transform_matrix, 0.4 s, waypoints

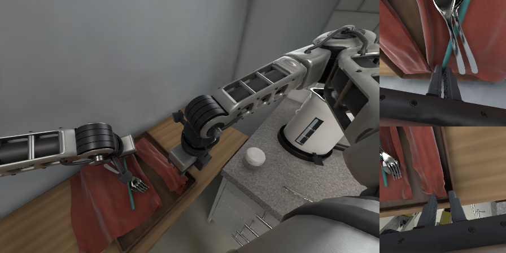R 306 -95 79, 12 16 -98, 39 -91 -10, 23. L 450 80 44, 46 2 -89, -5 100 0, 6. Base. Head -22 45. Camera 115 -31 449, 66 -27 -71, -37 -93 0
right matrix: 0.912 0.393 0.116 0.306 0.374 -0.914 0.159 -0.095 0.169 -0.102 -0.980 0.079; gripper: 0.023
left matrix: -0.886 -0.046 0.462 0.450 -0.042 0.999 0.019 0.080 -0.462 -0.003 -0.887 0.044; gripper: 0.006
base: 0.000 0.000 0.000
head: -0.384 0.785

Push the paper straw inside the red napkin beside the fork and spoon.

left matrix: -0.882 -0.159 0.444 0.449 -0.140 0.987 0.076 0.090 -0.450 0.005 -0.893 0.042; gripper: 0.005
head: -0.383 0.785
